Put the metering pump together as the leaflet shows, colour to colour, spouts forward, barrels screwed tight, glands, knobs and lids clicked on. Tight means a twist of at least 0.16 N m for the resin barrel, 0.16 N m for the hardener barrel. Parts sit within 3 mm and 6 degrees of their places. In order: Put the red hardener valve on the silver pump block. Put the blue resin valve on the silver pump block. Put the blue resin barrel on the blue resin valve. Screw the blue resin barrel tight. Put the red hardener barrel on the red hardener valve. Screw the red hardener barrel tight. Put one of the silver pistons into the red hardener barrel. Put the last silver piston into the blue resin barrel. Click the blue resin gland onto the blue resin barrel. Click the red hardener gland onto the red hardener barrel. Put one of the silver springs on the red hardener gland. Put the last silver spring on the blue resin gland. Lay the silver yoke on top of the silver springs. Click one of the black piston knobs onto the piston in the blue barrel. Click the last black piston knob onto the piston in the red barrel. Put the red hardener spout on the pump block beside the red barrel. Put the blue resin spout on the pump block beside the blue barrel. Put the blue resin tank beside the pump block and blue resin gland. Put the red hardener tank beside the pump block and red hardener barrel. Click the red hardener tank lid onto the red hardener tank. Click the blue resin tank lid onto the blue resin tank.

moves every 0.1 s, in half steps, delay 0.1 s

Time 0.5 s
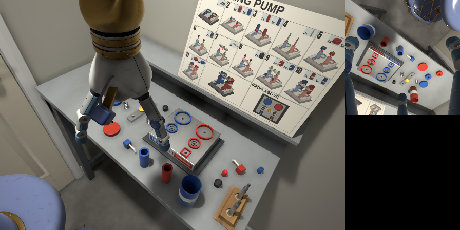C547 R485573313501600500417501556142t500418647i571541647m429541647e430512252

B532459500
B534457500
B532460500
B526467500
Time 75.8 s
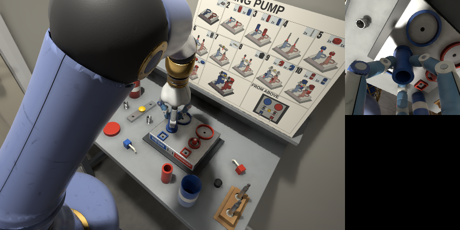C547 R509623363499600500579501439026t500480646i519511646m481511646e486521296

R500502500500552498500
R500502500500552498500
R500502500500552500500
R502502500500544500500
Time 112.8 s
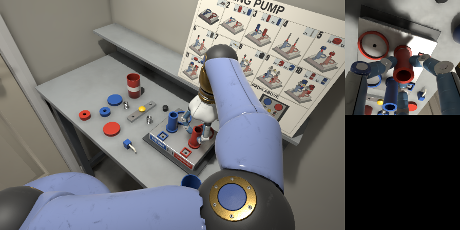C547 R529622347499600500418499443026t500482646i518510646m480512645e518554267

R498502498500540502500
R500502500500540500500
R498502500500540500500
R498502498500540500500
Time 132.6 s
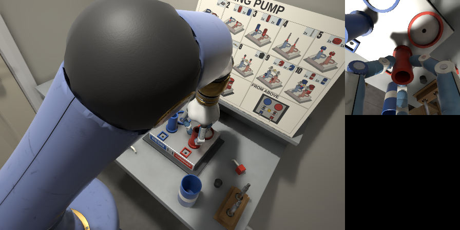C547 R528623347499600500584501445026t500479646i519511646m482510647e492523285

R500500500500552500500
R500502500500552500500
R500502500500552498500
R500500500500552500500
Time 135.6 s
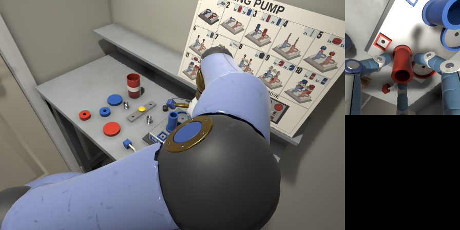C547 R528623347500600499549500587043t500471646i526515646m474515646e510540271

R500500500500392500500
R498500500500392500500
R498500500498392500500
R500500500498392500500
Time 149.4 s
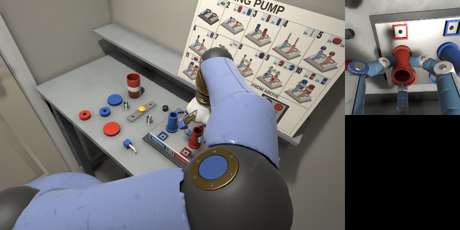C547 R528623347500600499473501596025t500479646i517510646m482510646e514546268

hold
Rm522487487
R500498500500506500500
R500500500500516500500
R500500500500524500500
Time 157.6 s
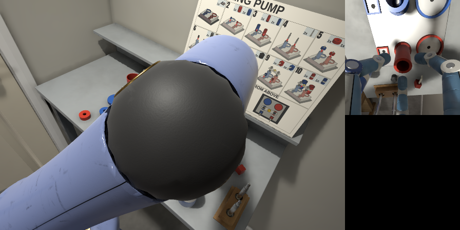C547 R528615347499600500597501524046t500470646i527515646m473516647e500529274

R533466452500516500500
R543482437500518502500
R548494432500520502500
R550502430498520500500
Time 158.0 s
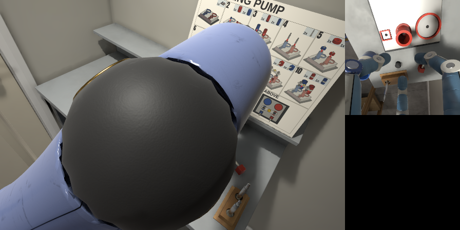C547 R534607338499600500599501514046t500470646i527515646m473516647e496526268

R548502434498520500500
R548500434500520500500
R548500430500520500500
R548502430500520500500
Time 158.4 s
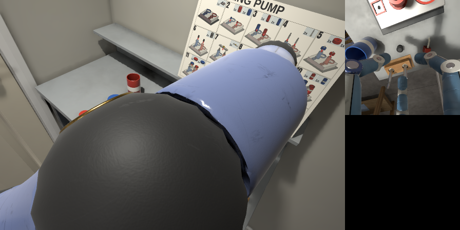C547 R545607323499600500600501499046t500470646i527515646m473516647e496527262

R545504436498518498500
R538518443498514498500
R530532456500508500500
R518540474
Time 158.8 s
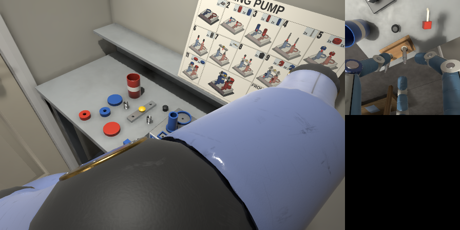C547 R555609309499600500599501486046t500470646i527516646m473516647e497529256

R508540489
R500528498
R500516500
R500508500
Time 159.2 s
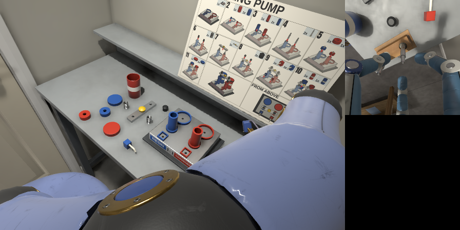C547 R557617306498600501599502485046t500470646i527516646m473516647e500532254

hold
hold
hold
R500506500t500505500i496497500m505497500
R500512500t500509500i492495500
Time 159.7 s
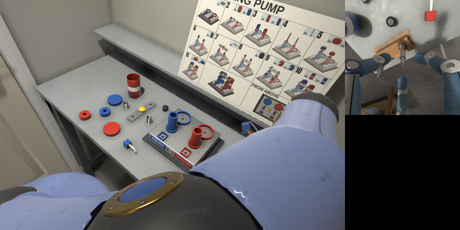C547 R557618306499600500599501485046t500470646i527516646m473516647e500532254

R500520500t500504500i496498500m505497500
R498526500t500505500i496498500m505497500
R500530500t500501500i499500500m501499500
R500528500t500506498i493496497m507496497
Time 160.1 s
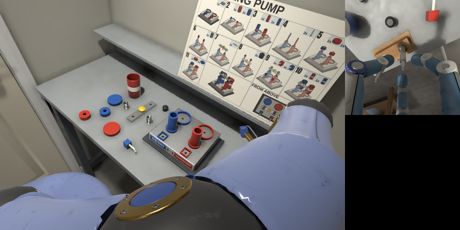C547 R557622306499600500599501485033t500476646i521512647m478513647e501534254

R500524500t500502500i498499500m503498500
R498518500t500504499i495497498m506496498
R498512500t500509497i489493495m513493494
R500506500t500501500i499499500m502499499
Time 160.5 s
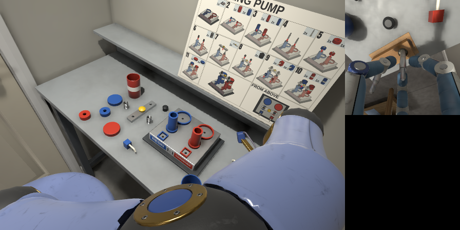C547 R557628306499600500599501485024t500480646i517510646m483510646e503535254

Rt500497501i503502502m496503502
Rt500494503i507504504m492505504
R500500500
Rm498501501
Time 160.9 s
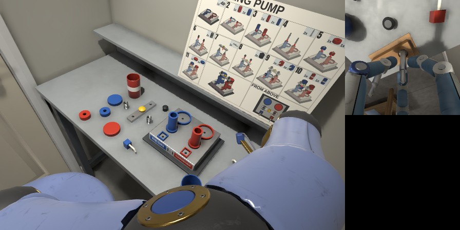C547 R557629306499600500599501485022t500481646i516509646m484509646e503536254

hold
Rt500504500i497499500m502499500
Rt500506500i495497500m504497500
Rt500506500m504497500
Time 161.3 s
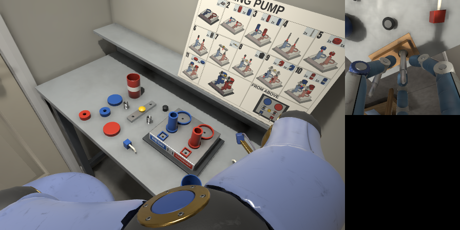C547 R557629306499600500599501485025t500480647i518510647m482510647e503536254

Rt500506500i495497500m504497500
Rt500506500i495497500m505497500
Rt500506500i495497500m505498500
Rt500506500i495497500m505498500
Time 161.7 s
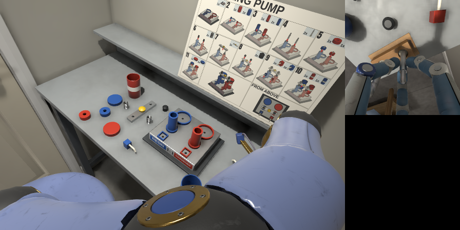C547 R557629306499600500599501485012t500488647i512507647m487507647e503536254

Rt500504498i495497498m504498498
Rt500508495i489494493m510494494
Rt500512492i483490488m516490489
Rt500513492i483490488m517490489
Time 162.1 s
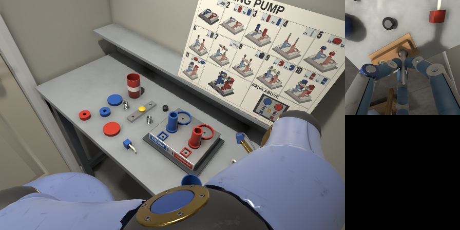C547 R557629306499600500599501485008t500490647i511506648m489507647e503536254

hold
hold
R500496500
R500492500
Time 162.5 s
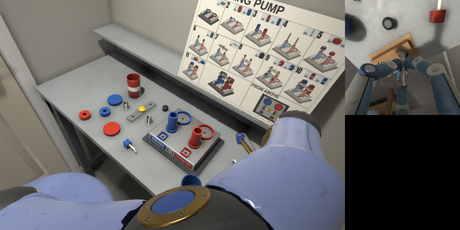C547 R557629306499600500599501485006t500491646i510506647m489506647e503536254

R500486500
R500482500
R500476500
R500472500
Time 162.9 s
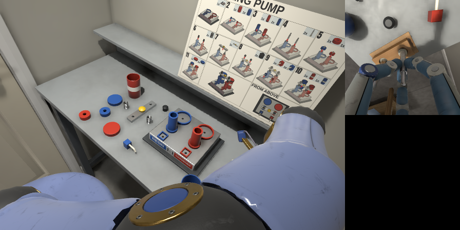C547 R557625306499600500599501485006t500491646i510506647m489506647e502535254

R500470500
R500470500
R500476500
R500482500
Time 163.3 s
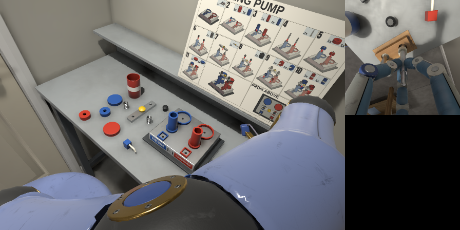C547 R557619306499600501599501485006t500491646i510506647m489506647e500533254

R500478500
R500468500
R498456500500494500500
R498446502500486500500
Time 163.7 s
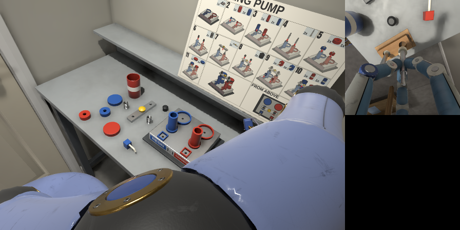C547 R557613306499600500599501485006t500491646i510506647m489506647e499531254

R495438505500478500500
R492434511500472500500
R485440522498468500500
R479450533498468502500
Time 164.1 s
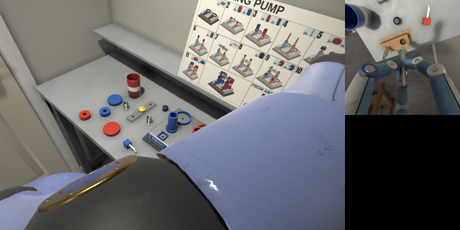C547 R556600307499600500600501503006t500491646i510506647m489506647e495528254

R472464544500468502500e491488519
R467474550500468500500t500511494i483492489m517492489
R462486553500468500500
R462494555500468500500
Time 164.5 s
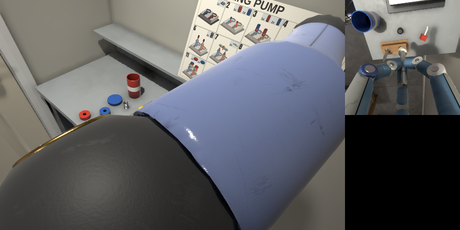C547 R549593317500600500596501527006t500491646i510506647m489506646e494526258

R460498557502468502500
R460498557502468502500
R460500557500468500500
R460500557500468500500
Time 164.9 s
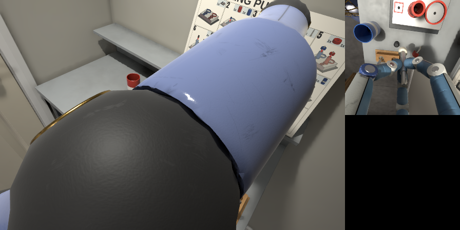C547 R541593329499600500587501549006t500491646i510506646m489506646e495526262

R460500557500468500500
R462498555502470500500
R464500552502474500500
R469504546500482500500
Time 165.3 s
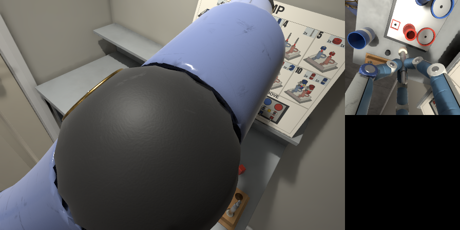C547 R532593341499600500574501567006t500491646i510506646m489506646e496526267

R477514533500490500500
R487522518
R495520505
R498514502
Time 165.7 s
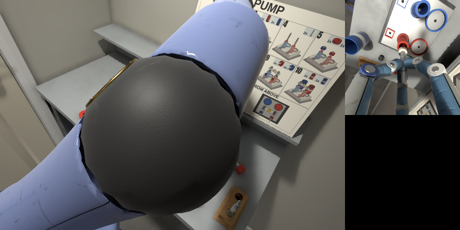C547 R528596347500600499569501572006t500491646i510506646m489506646e498527272

hold
hold
hold
R500502500502500500500
R498506498502500498500
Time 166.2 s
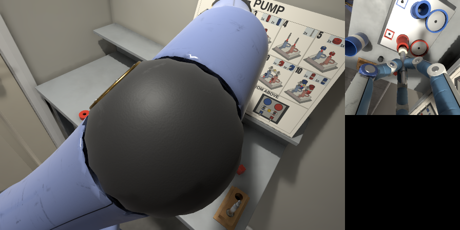C547 R528597347499600499570501572006t500491646i510506646m489506646e498527272

R499508496503500496500
R498508498
R500508500
R500508500
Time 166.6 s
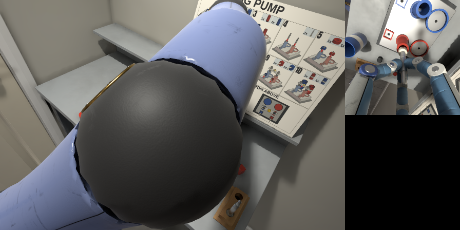C547 R528599346501600501570498572006t500491646i510506646m489506646e498527270

R500506498
R500504498
R500504500
R500504500
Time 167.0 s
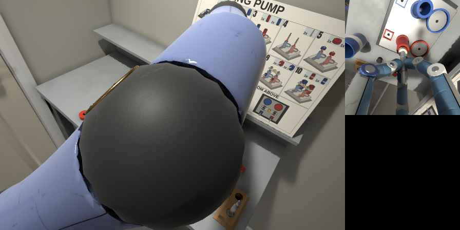C547 R528600346501600501570499572006t500491646i510506646m489506646e498527270

hold
R500502500
R500504500
R500504500
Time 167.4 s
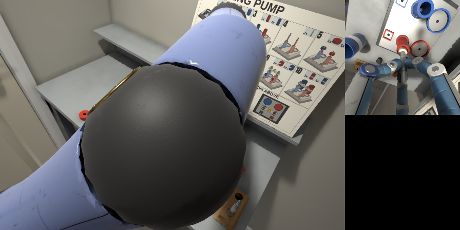C547 R528601346501600501569499572006t500491646i510506646m489506646e498527270

R500504500
R500506500
R500508500
R500510500
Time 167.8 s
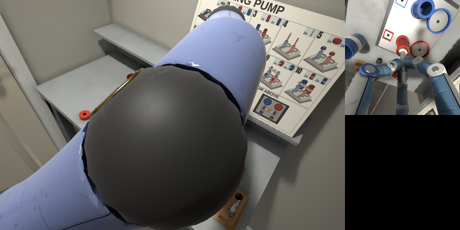C547 R528602346501600501569499572006t500491646i510506646m489506646e499528270

R500510500
R500510500
R500510500
R498510500i482493489m518493489
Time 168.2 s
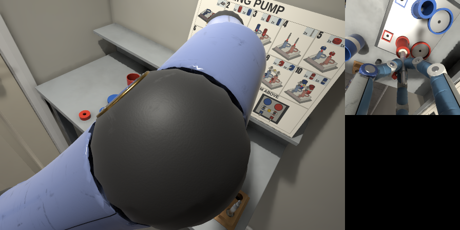C547 R528605346501600501569499572006t500491646i510506646m489506646e499528270

R498508500
R500508500
R502510500
R500510500
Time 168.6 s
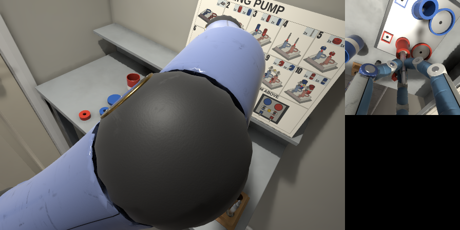C547 R528607346501600501570499572006t500491646i510506646m489506646e500529270

R500510500
R500510500
R500510500
R500510500
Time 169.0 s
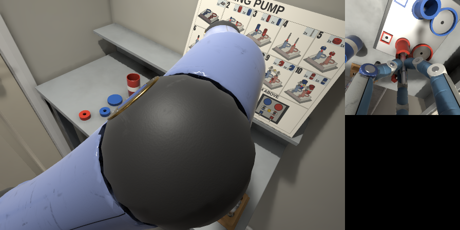C547 R528609346501600501569499572006t500491646i510506646m489506646e501529271

R500510500
R500508500
R500506500
R500504500
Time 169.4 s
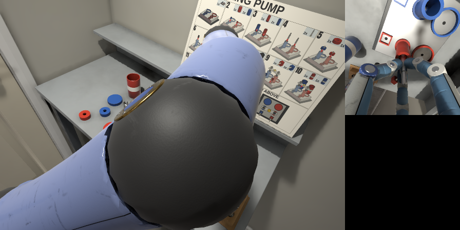C547 R528611346501600501569499572006t500491646i510506646m489506646e501530271

R500502500
R500502500
R500504500
hold
R500500500t500510495
hold
R500500500
hold
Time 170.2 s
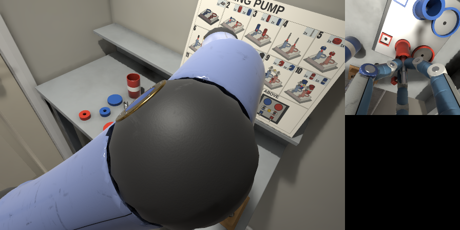C547 R528612346501600501569499572006t500491646i510506646m489506646e501530271

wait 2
Rt500505498i489496495m510496495
Rt500501500i499500500m501500500
Rt500499500i501500500m499500500
Rt500498500i501501500m499501500
Rt500498499i501501499m499501499
Rt500497499i502501499m498501499
Rt500491500i507504500m493504500
Rt500487500i510506500m490506500
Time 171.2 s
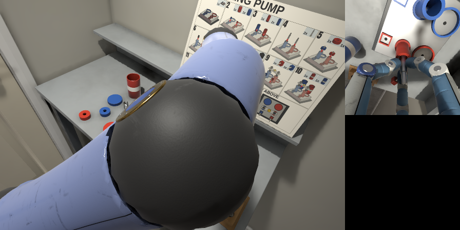C547 R528612346501600501570499572012t500488646i512507646m487508646e501530271

Rt500489501i508504501m493504501
Ri505502500
hold
hold
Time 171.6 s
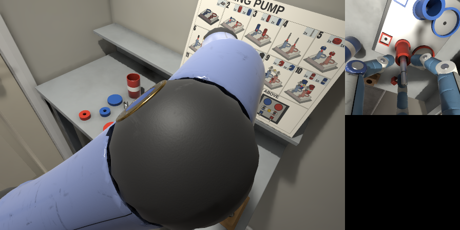C547 R528612346501600501569499572033t500475647i521512647m478512647e501530271

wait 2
R500494500
R500486500
R500472500
R500460498
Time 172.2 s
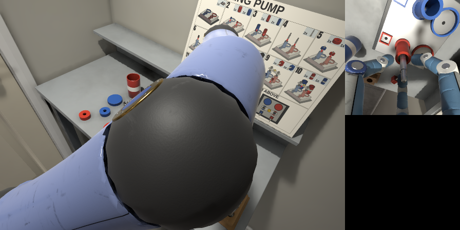C547 R528610346501600501569498572034t500475647i522512647m478512647e501530271

R500444498500500502500
R503434494
R510442473
R519458450
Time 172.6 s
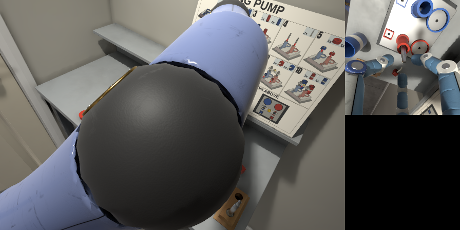C547 R528598345501600501569499572034t500475647i522512647m478512647e498527270

R528480431
R529502421
R532514420498500502500
R532514420
